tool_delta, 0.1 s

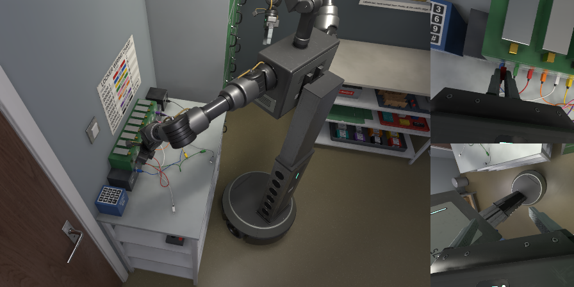R 311 869 1414, -9 83 -55, 3 55 83, 110. L -319 1209 864, -41 91 7, 18 0 98, 11. Base. Camera 1348, 3 77 63, 100 -5 0

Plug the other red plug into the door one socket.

R502500500500500500500 L512500506500501500489 B500500500
